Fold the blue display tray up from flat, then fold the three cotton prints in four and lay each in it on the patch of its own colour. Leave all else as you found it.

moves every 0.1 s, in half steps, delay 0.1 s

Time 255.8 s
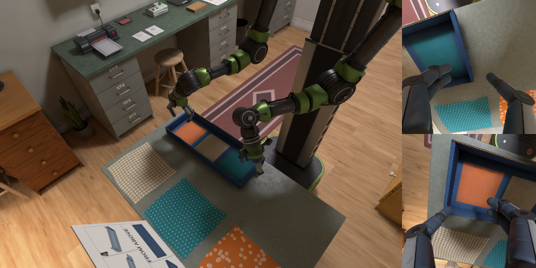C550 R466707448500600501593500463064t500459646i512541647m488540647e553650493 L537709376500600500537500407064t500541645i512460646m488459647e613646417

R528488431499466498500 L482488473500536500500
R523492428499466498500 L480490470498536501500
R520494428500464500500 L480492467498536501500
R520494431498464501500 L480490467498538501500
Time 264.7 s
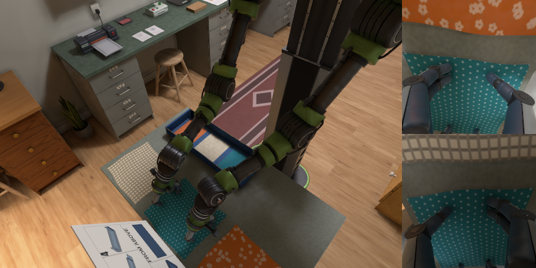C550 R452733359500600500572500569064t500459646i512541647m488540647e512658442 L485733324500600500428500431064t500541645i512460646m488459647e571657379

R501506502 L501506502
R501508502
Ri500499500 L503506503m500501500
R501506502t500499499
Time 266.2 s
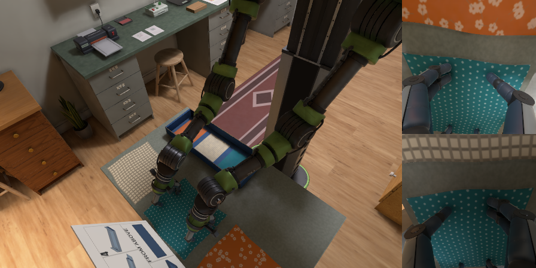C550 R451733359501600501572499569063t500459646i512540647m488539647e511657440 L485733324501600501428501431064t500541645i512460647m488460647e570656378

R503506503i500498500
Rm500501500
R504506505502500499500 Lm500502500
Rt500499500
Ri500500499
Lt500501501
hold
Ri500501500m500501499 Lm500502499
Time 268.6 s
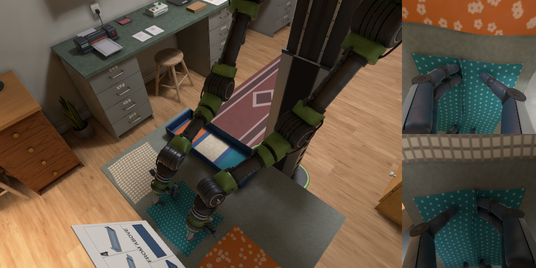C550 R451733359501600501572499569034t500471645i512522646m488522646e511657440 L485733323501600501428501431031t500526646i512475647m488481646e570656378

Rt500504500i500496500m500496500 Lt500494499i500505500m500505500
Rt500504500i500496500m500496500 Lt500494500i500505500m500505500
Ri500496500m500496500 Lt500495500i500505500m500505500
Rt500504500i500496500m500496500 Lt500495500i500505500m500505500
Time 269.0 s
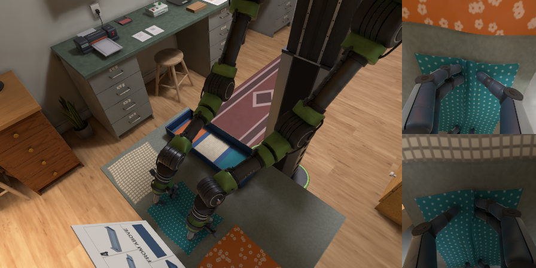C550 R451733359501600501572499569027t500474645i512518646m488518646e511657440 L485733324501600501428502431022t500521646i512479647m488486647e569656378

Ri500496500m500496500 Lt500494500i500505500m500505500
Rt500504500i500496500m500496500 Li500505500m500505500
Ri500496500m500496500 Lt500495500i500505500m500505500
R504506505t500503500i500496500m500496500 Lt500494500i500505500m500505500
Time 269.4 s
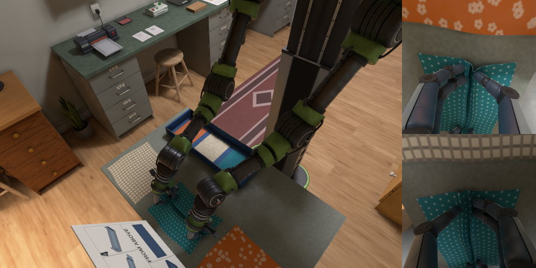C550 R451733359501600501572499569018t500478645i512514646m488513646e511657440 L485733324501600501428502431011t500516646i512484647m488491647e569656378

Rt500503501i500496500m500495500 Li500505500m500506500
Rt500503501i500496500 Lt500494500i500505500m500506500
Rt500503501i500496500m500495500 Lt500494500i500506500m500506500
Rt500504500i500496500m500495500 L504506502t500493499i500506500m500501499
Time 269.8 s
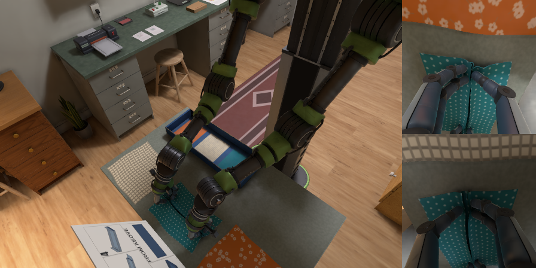C550 R451733359501600501572499569011t500481645i512510646m488510647e511657440 L485733324501600501428502431004t500513646i512489647m488494648e569656378

R504508505t500504500i500496500m500495500 Lt500498499i500506500
Rt500504500i500496500m500495500 Li500507499
Rt500504500i500495500m500495500 L505506503i500507499
Rt500504500i500495500m500495500 Li500507499
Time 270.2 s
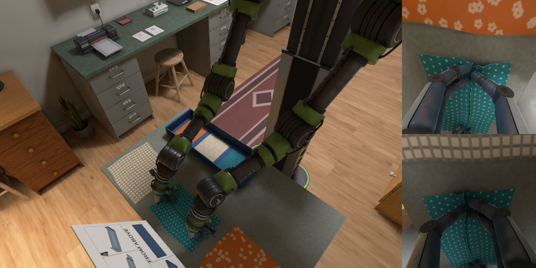C550 R451733358501600501572499569004t500485645i512506647m488505647e511657440 L485733324501600501428502431002t500512646i512494647m488493647e569656378

Rt500499500i500494500 L504504502t500494498i500503499m500504499
R502508506t500504499i500497499m500496499 Lt500490496i500505497m500507497
Rt500508497i500495497m500494497 Lt500489496i500506497m500508497
Rt500510497i500494497m500493497 Lt500489496i500506497
Ri500494497
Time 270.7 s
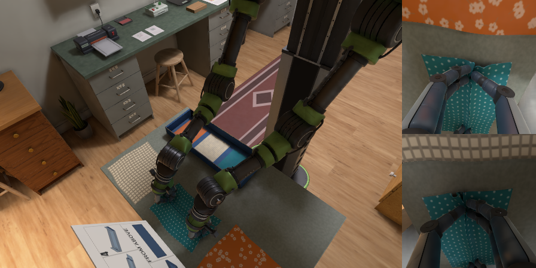C550 R451733359501600501572498569000t500486645i512503647m488502647e511657440 L485733324501600501428502431000t500512646i512495647m488494647e570656378

Rm500494497
hold
R504506505
R504498505 L504496502
R505490506 L504488502
R504482505 L503478500
R503472503 L503470500
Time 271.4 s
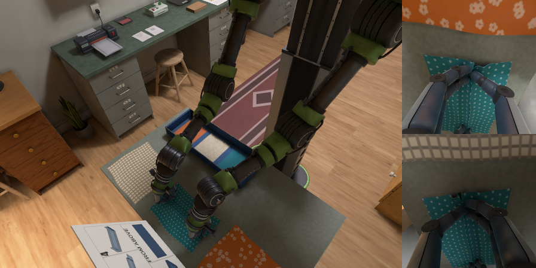C550 R452733359502600501572498569000t500488645i512502646m488502647e511657441 L485732324501600501428502431000t500510646i512495647m488494647e570657379

R503466503 L504466502
R503462503 L504464502
R501462504 L503462503
R500464503 L501462502
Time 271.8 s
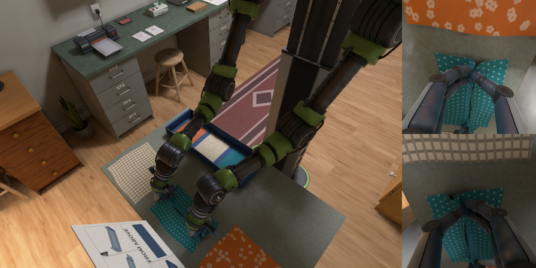C550 R452727359502600501572498569000t500488645i512502646m488501646e512658442 L486726324501600501428502431000t500510646i512495647m488495647e571658379

R500474503 L501472502
R501484502
hold
hold
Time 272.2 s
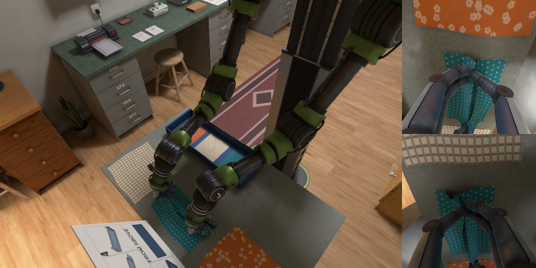C550 R452724359502600501572498569000t500488645i512502646m488501646e512658442 L485723324501600501428502431000t500510646i512495647m488495647e572658379

hold
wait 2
R501508502 L501510502
R501516502 L501520502
R501526502 L501528502
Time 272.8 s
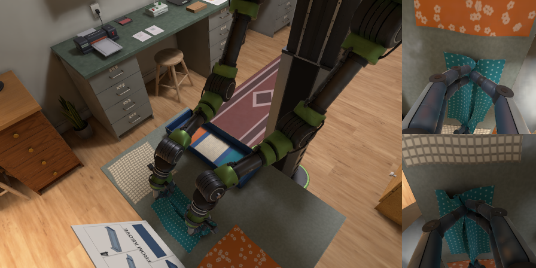C550 R452724359502600502572498569000t500488645i512502646m488501646e512658442 L485724324502600501428502431000t500510646i512495647m488495647e571658379

R501530502 L501530502
R501530502 L503530500
R501528502498500501500 L503530500
R501524502 L503526500
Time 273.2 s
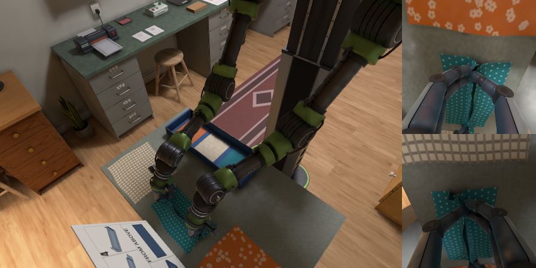C550 R452729359502600502572498569000t500488645i512502646m488501646e512658441 L485729324502600501428502431000t500510646i512495647m488495647e571657379

R501522502 L501522502
R501516502 L501516502
R501512502 L501512502
hold
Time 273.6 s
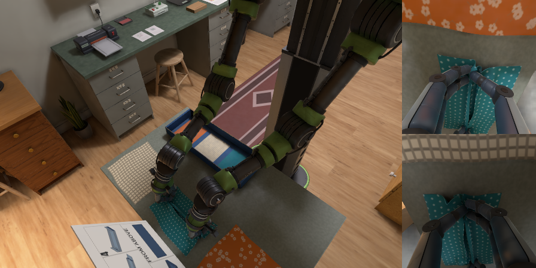C550 R452733359501600501572498569000t500489645i512502646m488501646e511657441 L485733324502600501428502431000t500510646i512495647m488495647e570656378

hold
hold
Ri500496498 Li500506497
Rt500497500i500506501m500506501 Lt500502499i500496500m500496500
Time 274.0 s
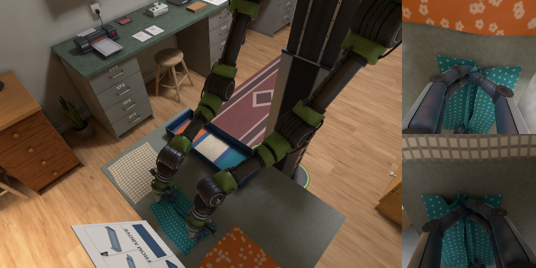C550 R452733359501600501572498569000t500489645i512502646m488501646e511657441 L485733324501600501428502431000t500510646i512495647m488495647e570656378

Rt500481501i500525502m500524502 Lt500520501i500477501m500477501
Rt500470501i500538501m500537501 Lt500529500i500470500m500470500
Rt500470501i500534500 Lt500533500i500472500m500473500
Rt500476498i500528497m500529497 Lt500526498i500472498m500474498
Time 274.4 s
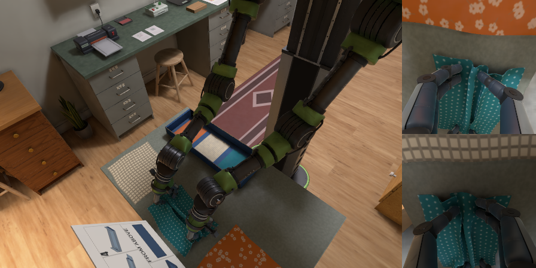C550 R452733359501600501572499569050t500465646i512532648m488531648e511657441 L485733324502600501428502431047t500534646i512470647m488470647e570656378

Rt500483498i500517497m500518497 Lt500519498i500478497m500486499
R501500502t500489498i500504499m500507499 Li500483497m500493499
Ri500498501m500499501 Li500496499m500499500
R501498502t500499500i500495501m500496501 L501498502t500496501i500505501m500502500
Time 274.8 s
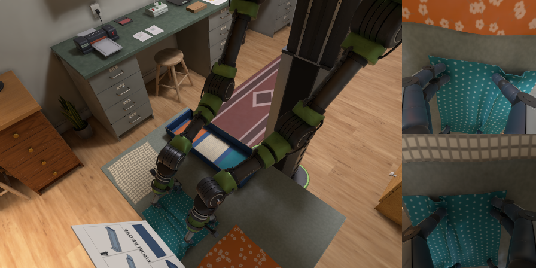C550 R452733359501600501572498569080t500448644i512545646m488545646e511657441 L485733324502600501428502431082t500552644i512449645m488457646e570656378

R503500503t500503502i500498501m500499501 L503500500t500489501i500511502m500505500
R503502503t500509502i500497500m500497500 Lt500487501i500511501m500507500
R501504502t500512501i500494500m500494500 L503502500t500490500
Rt500511500 Lt500492500i500507500m500506500
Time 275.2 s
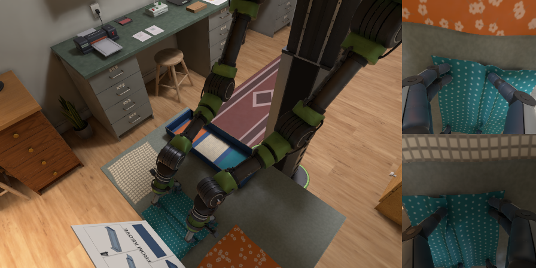C550 R452733359501600501572499569070t500454645i512541646m488542647e511657441 L485733324501600501428502431063t500541645i512460646m488463646e570656378

Rt500510500i500494500m500494500
Rt500507500i500495500m500495500 L503502503i500504500m500504500
Li500503500
Ri500497500m500496500
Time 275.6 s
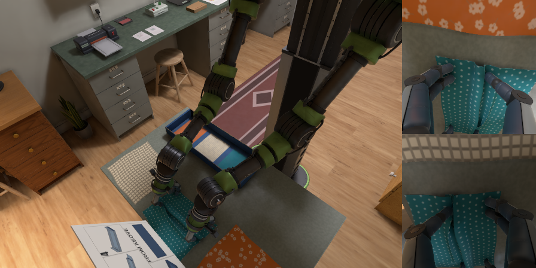C550 R451733359501600500572499569056t500462645i512535646m488536647e511657441 L485733324501600501428502431055t500537645i512464646m488467646e570656378

R504504505
Ri500498500
L501504502
R503502503
hold
R503504503 L503502503
hold
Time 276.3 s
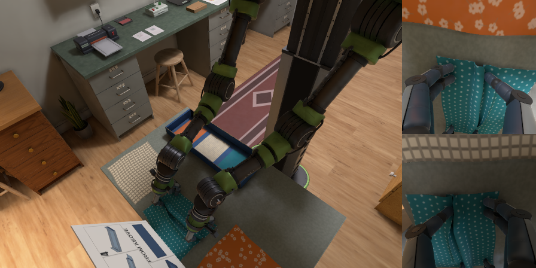C550 R451733359501600501572499569054t500463645i512534646m488534647e511657441 L485733323501600501428502431053t500536645i512465646m488467646e569656378

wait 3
R503502503
L503504503
hold
R503504503
hold
hold
R503504503500500500500 L503502503498500501500t500500501
R504500505495502507500 L503500503495500507500
R505498506489502512500i500501500m500501500 L505498503488500513500m500499500
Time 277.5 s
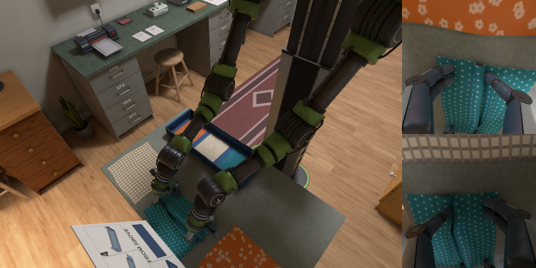C550 R452733359500600500572500569053t500463645i512534646m488534647e512658441 L485733324500600500428500431053t500537646i512465646m488467646e570657379

R505498506483502517500 L507498505483500520500m500498500
R506498508481500521500i500502500 L508498506480500522500i500500501
R508500509481500521500 L511500509480500520500
R512502511484500519500m500502500 L512502511483500517500m500498501
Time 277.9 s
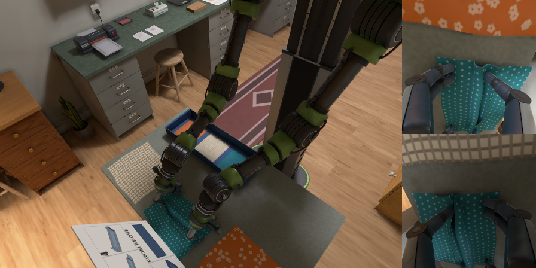C550 R452732359490599491572513568052t500464645i512533646m488534646e517663448 L486732324490599491428486431054t500537646i512465646m488466646e578662384

R516504515489500512500i500503501 L516506515
R520506520m500503501 L520508520m500497501
R524506525m500504501 L526508525i500497501
R527506529i500505501 L529508528498500501500i500495501m500495501
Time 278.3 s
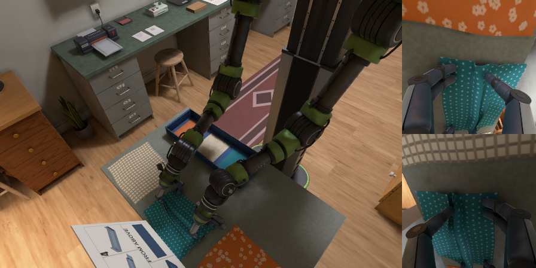C550 R454732361485598486571520567051t500464645i512532646m488532646e521666453 L488732326485598486429480432051t500537646i512469646m488468646e583666387

R529506531i500506501m500505501 L533506530i500494501m500494501
R532506531i500507502m500506502 L532506531i500493501m500493501
R532506531i500507502 L532506531i500493501m500493501
R532506531m500506501 L530506529i500493501m500493501
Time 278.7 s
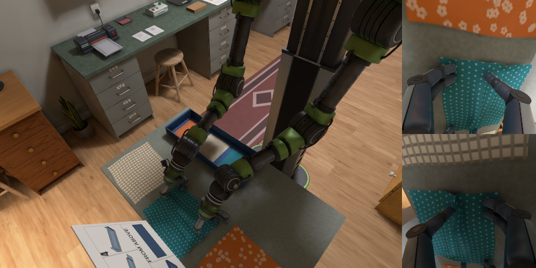C550 R459731365485598486571520567052t500464645i512533647m488534647e524669458 L492732330485598486429479432053t500537646i512467646m488467646e588669391

R530506529i500507501m500506501 L530506529i500493501m500493501
R529506531 L530506529
R529506531 L532506531
R530506532i500506501 L533506530
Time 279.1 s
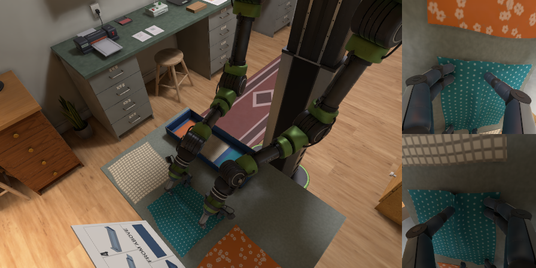C550 R463731370485598486571520567054t500464645i512535647m488535647e528671463 L496731334485598486429479432055t500537646i512465647m488465647e593671394

R530506532 L533506530
R530506529 L532506528
R529504528m500505500 L529506528
R528506526 L528506526
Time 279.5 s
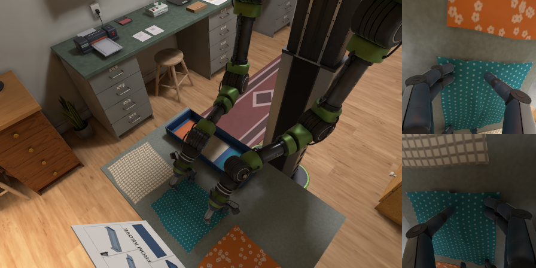C550 R467731374485598486571520567055t500464645i512536647m488536647e531673468 L501731338485598486429479432055t500537646i512464647m488464647e599673397

R524506525m500504500 L525506523
R520504520 L520506520m500496500
Rm500502500 L514506514
R508504509i500504500m500501500 Li500497501
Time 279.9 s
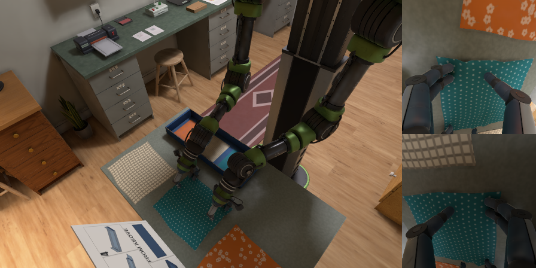C550 R470731377485598486571520567056t500464645i512536647m488537647e533674471 L504731341485598486429479432056t500537646i512464647m488463647e602673399

Lm500497500
hold
Rm500500501 Lm500498501
Ri500503500 Lm500499501
Rm500499500 Li500497501
R501498502t500508500i500492500m500492500 L504498505t500491500i500508500m500507500
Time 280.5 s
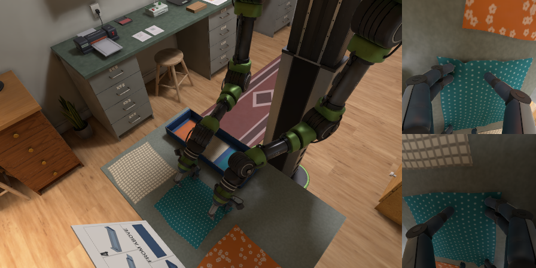C550 R471731377485598486571520567055t500464645i512537647m488536647e534674472 L504731342485598486429480432055t500537646i512465647m488464647e602674399

R501484502t500512500i500488500m500488500 L503486503t500488500i500512500m500512500
R492474494502498499500i500488500m500488500 L497476497503500497500m500512500
R480468483506496492500t500503499i500497499m500497499 L487470485508498494500t500492498i500507499m500507499
R466476466512494487500t500513496i500490497m500490497 L475478471512496487500t500498500m500503500
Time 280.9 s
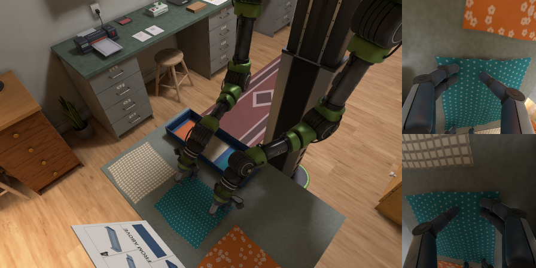C550 R470729376487598487571519568034t500475645i512526646m488525647e533674470 L504729341486598487429481432032t500525646i512476647m488475647e601673399

R456490454517494483500t500502500i500498500m500497500 L464492460517494483500m500502500
R453506451520494480500t500511497i500491498m500490498 L459504458520494480500i500501500
R458516457520496480500t500495502i500501501m500502501 L465514462520496480500
R471520469515498484500t500495502i500501501m500503501 L475518474515498484500
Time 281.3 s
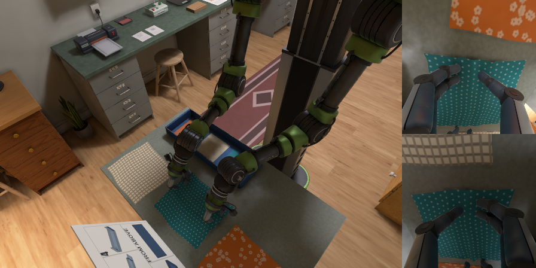C550 R462729369497600497570504571019t500483643i512520645m488518645e523668457 L498729335497600497430496429031t500525646i512477646m488477647e588669391

R484518482 L487520485
R494516492 L495516494
R499512498 L500512497502500499500
hold
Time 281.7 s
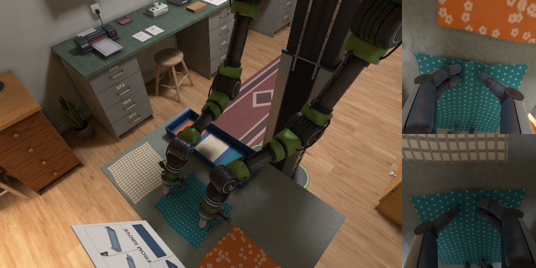C550 R460732367501600501570498572029t500476645i512522646m488523647e519665451 L496732333501600501430501428031t500525646i512477646m488477647e583666387

hold
hold
hold
hold
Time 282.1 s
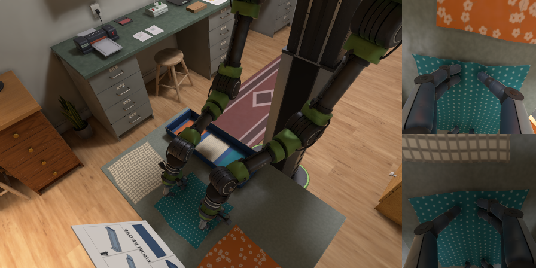C550 R460732367501600501570499572029t500476645i512522646m488523647e519665451 L496732333501600501430502428031t500525646i512477646m488477647e583666387

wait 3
R501502502500498500500 L500502500
R501508502 L497506500500498500500
R501510502502498499500 L497508500
R501512502 L498508501
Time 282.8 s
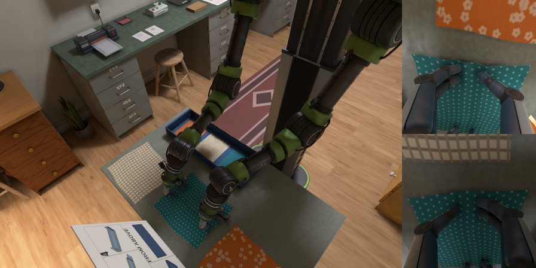C550 R460733367501600501569499572029t500476645i512522646m488523647e519665451 L496733333501600501430502428030t500524646i512477646m488477647e582665387

R501512502 L501510502
L501508502
R503510503 Lt500501500
R503508503t500498501
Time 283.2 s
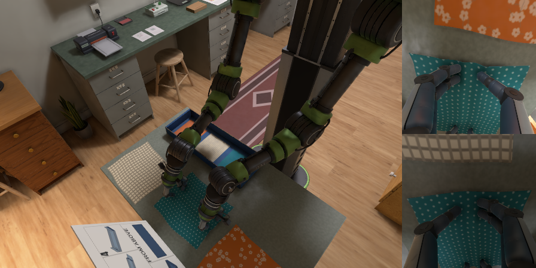C550 R460733366501600501569499572029t500477645i512523646m488523647e518665450 L495733332501600501431501428030t500524646i512477646m488477647e582665386

Ri500501500
hold
Rt500497501 Li500500501
Ri500500501 Lm500501500
hold
Rt500496502
hold
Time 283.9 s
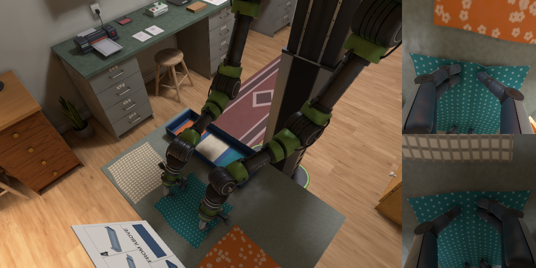C550 R460733367501600501569499572029t500477645i512523647m488523647e518665450 L495733332501600501431502428029t500523645i512477647m488477647e581665386

Lt500502501
hold
Rt500502501i500495500m500496500 Lt500497500i500504500m500505500
R503510503500500500500t500505500i500494500m500495500 Lt500495500i500505500
R503508503t500505500m500495500 Li500505500m500505500
Rt500506500i500494500m500495500 L503506503t500495500i500505500m500505500
Rt500505500i500495500m500495500 Lt500495500i500505500m500505500
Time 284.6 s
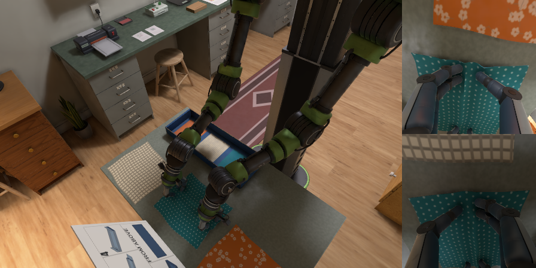C550 R460733366500600500569499572020t500481646i512518647m488518647e519665451 L495733332501600501431501428021t500520645i512481646m488482647e581665386

Rt500505500i500495500m500495500 Lt500495500m500505500
Rt500505500i500495500m500495500 Lt500495500i500504500m500505500
Rt500505500i500495500m500495500 Lt500495500i500504500m500505500
Rt500505500i500495500m500495500 L505508503t500495500i500504500m500505500
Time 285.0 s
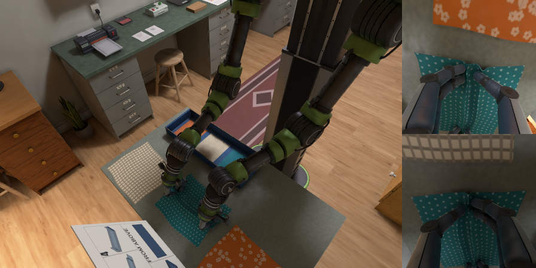C550 R460733366500600500569499572008t500487645i512511647m488513647e519665451 L495733332501600501431501428011t500515646i512486646m488488647e582665386

Rt500505500i500495500m500494500 Lt500494500i500504500m500505500
Rt500505500i500495500m500495500 Lt500494500i500504501m500505500
Rt500505500i500495500m500495500 Lt500494500i500504501m500505500
Rt500501500i500495500m500494500 Lt500494500i500505500m500506500
